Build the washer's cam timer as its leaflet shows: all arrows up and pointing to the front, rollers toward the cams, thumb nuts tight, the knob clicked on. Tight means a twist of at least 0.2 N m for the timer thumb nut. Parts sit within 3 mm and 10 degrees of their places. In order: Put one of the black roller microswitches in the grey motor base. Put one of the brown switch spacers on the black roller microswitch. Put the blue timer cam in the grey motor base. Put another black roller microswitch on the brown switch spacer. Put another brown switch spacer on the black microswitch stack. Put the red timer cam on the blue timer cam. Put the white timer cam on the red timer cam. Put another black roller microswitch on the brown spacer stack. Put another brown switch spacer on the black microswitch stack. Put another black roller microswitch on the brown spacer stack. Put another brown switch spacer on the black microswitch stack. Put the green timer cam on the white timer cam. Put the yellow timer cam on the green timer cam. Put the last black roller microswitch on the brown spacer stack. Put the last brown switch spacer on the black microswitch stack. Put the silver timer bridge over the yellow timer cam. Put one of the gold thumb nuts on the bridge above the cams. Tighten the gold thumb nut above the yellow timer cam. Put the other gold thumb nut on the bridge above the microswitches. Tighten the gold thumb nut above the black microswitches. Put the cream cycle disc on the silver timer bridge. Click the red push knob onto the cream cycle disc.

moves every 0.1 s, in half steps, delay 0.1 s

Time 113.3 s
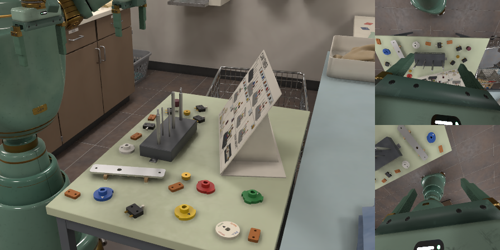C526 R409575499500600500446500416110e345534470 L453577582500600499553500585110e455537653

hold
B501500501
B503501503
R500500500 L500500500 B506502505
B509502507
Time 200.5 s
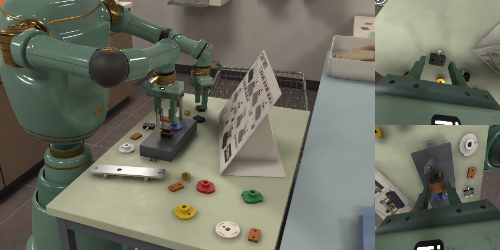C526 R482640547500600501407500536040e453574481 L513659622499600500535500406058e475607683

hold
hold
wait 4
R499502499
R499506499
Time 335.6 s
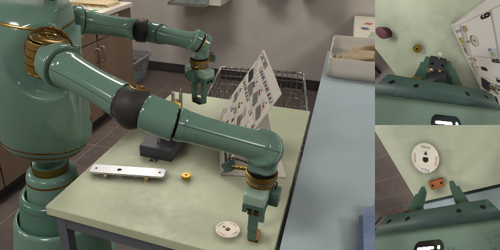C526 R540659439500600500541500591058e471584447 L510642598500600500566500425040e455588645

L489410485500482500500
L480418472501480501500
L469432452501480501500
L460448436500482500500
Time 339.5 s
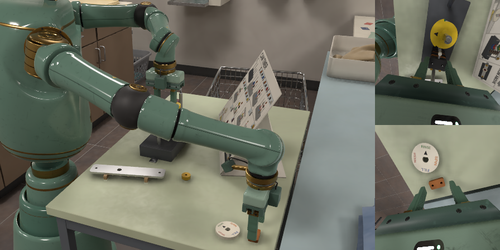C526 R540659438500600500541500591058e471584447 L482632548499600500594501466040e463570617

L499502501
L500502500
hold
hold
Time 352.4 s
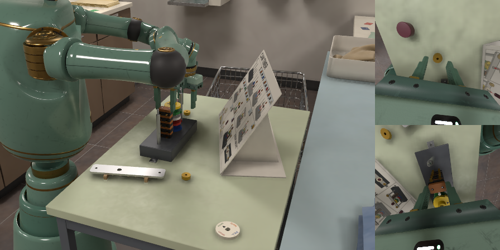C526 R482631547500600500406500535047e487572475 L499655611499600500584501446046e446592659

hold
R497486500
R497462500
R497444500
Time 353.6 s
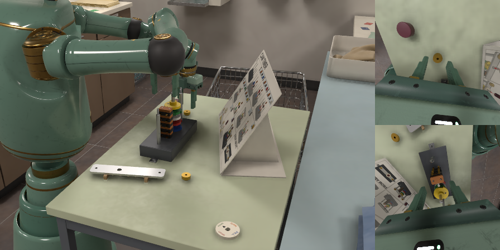C526 R482618547500600500406500535058e487564475 L499655611499600500584501446046e446592659

Re496492498 L499502499e493502493
R499500499e494490500 Le492492491
Re493490498 Le491488490
Re492486500 Le489486488
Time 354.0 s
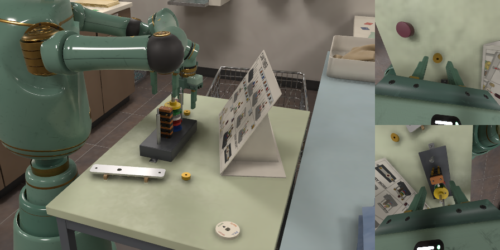C526 R482618547500600500406500535058e486563475 L499655611499600500584501446046e445592658

Re492482500 Le489482485
Re492482500 Le489480485
Re492482500 Le489480485
Re490482501 Le489482483
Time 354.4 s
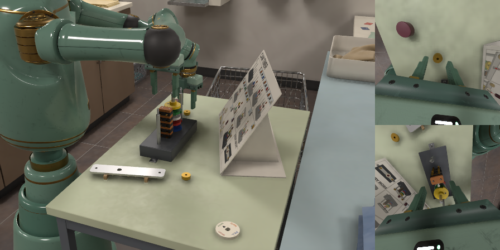C526 R482618547500600500406500535058e484559475 L499656611499600500584501446046e443588655

Re490482501 Le489480483
Re490480501 L500498500e489478483
R497498500e493482501 Le491480484
Re493486501 Le493482487
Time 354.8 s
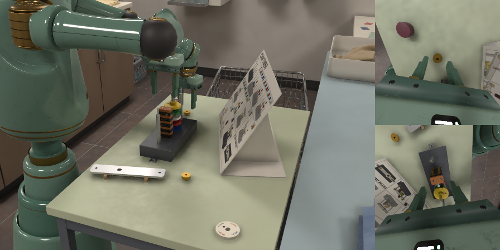C526 R482618547500600500406500535058e482555475 L499656610499600500584501446046e441584650

Re494488500 L499498501e493486490
R500498500 L499496501e495490494
Le497492497
L499498499
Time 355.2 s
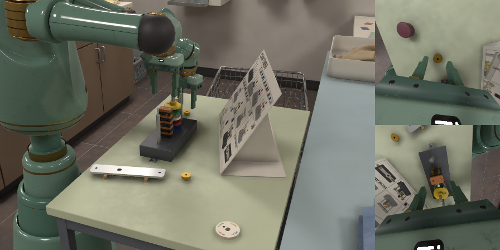C526 R482618547500600500406500535058e481552476 L499655611499600500584501446046e440581648

hold
hold
hold
R497498497500498500500
R497498494 L500498500
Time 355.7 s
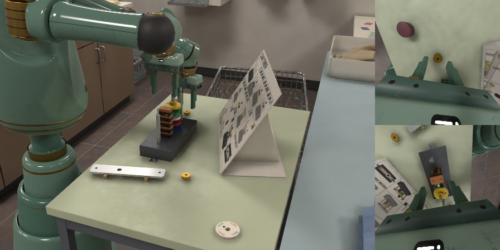C526 R482618547500600500406500535058e481552476 L499655611499600500584501446046e440580648

R500498489500492500500
R501496483500486500500
R498496477500480500500
R498496472500474500500
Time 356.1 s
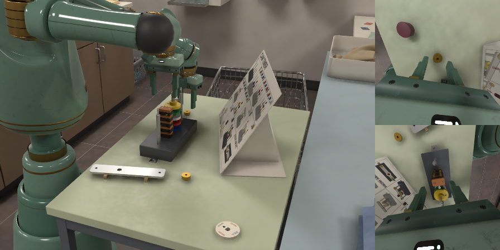C526 R482617544500600500404500528058e480551473 L499655611499600500584501446046e440580648

R501496466500468500500
R500498459500464500500
R501498453500464500500
R499496449500464500500
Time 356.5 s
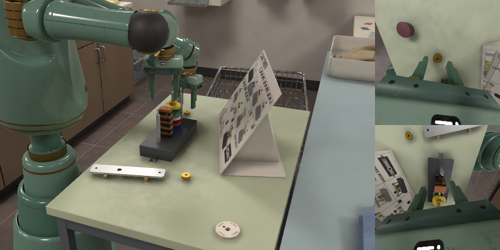C526 R482617536500600500400500503058e478549466 L499655611499600500584501446046e440580648

R496500449500464500500
R492506447500464500500
R488512449500464500500
R487516450499466499500
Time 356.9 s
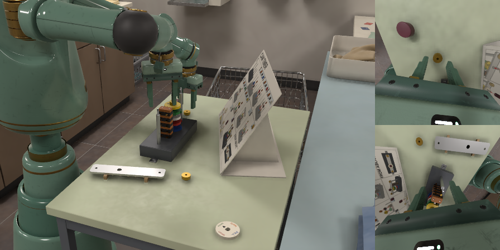C526 R481618525500600501403500476058e473547456 L499655611499600500584501446046e440580648

R485520454499466499500
R481526458499464501500
R476530462499464501500
R473532465500464500500
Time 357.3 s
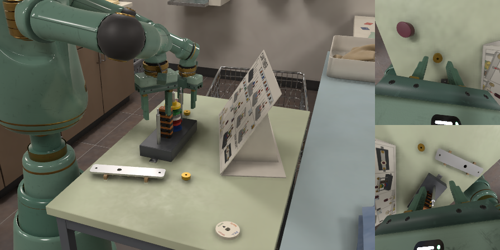C526 R477623516500600500413500451058e467547448 L499655611499600500584501446046e440580648

R472534469500464500500
R470536470500466500500
R470536473500466500500
R468536477500464500500
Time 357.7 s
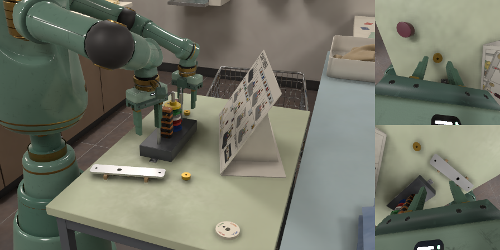C526 R471631509500600500429500430058e462550442 L499655611499600500584501446046e440580648

R467536482500464500500
R464536484500464500500
R462536489500464500500
R462534491500466500500
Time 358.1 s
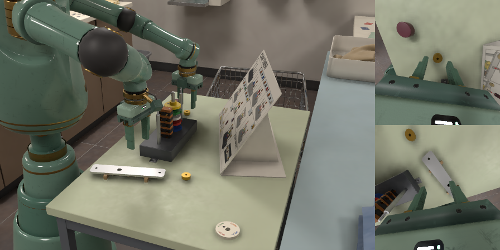C526 R464639505500600500451500413058e459553439 L499655611499600500584501446046e440580648

R462536494500466500500
R465538497500464500500
R472538499500468500500
R480536499500474500500e501524507
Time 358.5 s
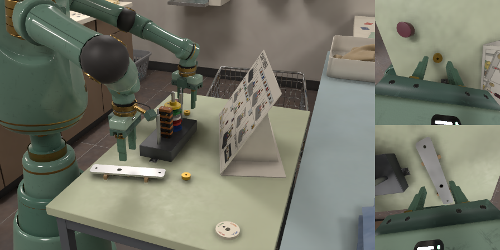C526 R456647504500600500476500403058e460556440 L499655611499600500584501446046e440580648

R486532497500482500500e498524504
R490530498500488500500
R494524500500494500500
R497518500
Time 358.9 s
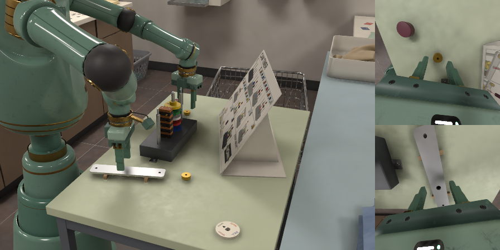C526 R454655504499600500488500401058e461561442 L499655611499600501584501446046e440580648

R497512500
R497508500
hold
hold
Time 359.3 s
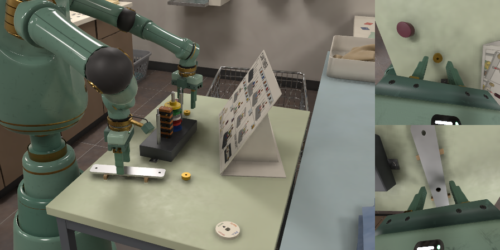C526 R453657504499600500488500401058e461563443 L499655611499600500584501446046e440580648

hold
R500500500
R500504500
R500508500
R499508501
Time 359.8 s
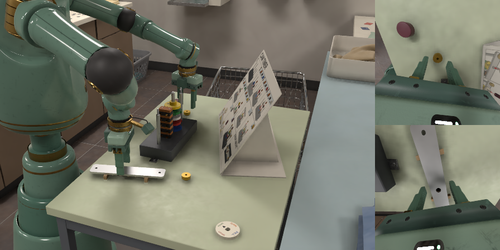C526 R453658504499600500488500401058e461563443 L499655611499600500584501446046e440580648

R499508501
R500508500
R500508500
R499508501
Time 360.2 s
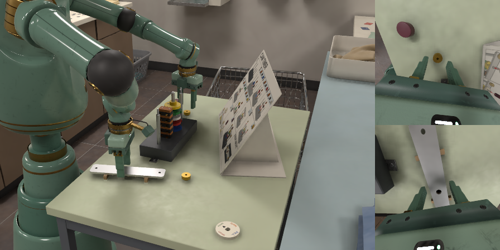C526 R453660504500600500488500401058e461564444 L499655611499600500584501446046e440580648

R499506501
R500504500
R500504500
R497504500
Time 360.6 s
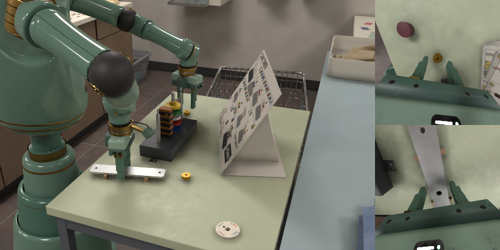C526 R453661504500600500488500401058e462565444 L499655611499600500584501446046e440580648

hold
hold
hold
R500500500500500500468
hold
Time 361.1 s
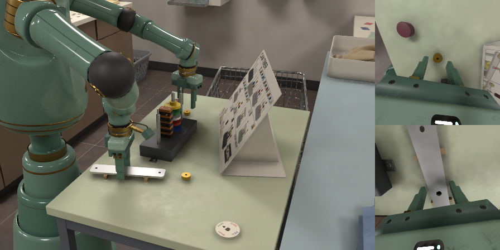C526 R453662504500600500488500401058e462566445 L499655611499600500584501446046e440580648

hold
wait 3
R499496499
R500492500
R500488500
